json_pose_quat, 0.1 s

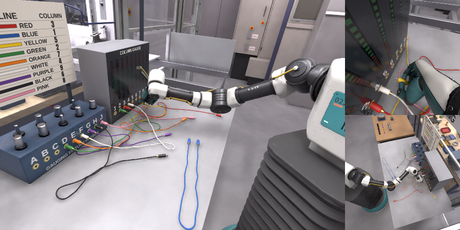R 470 -690 46, 52 -16 -84, -62 -75 -24, 1, tips 19 36 106, 18 58 108, 6 46 62, -10 43 56, -22 42 51. Base. Camera 693 238 515, -36 -80 -48, -93 37 8
{"arm": {"position": [0.470, -0.690, 0.046], "rotation": [0.021, -0.890, 0.354, -0.285], "gripper": 0.001, "thumb": [0.019, 0.036, 0.106], "index": [0.018, 0.058, 0.108], "middle": [0.006, 0.046, 0.062], "ring": [-0.010, 0.043, 0.056], "little": [-0.022, 0.042, 0.051]}, "base": [0.000, 0.000, 0.000]}

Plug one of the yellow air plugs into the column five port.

{"arm": {"position": [0.481, -0.693, 0.039], "rotation": [0.021, -0.890, 0.354, -0.284], "gripper": 0.000, "thumb": [0.020, 0.047, 0.100], "index": [0.020, 0.048, 0.102], "middle": [0.006, 0.045, 0.063], "little": [-0.021, 0.041, 0.052]}}
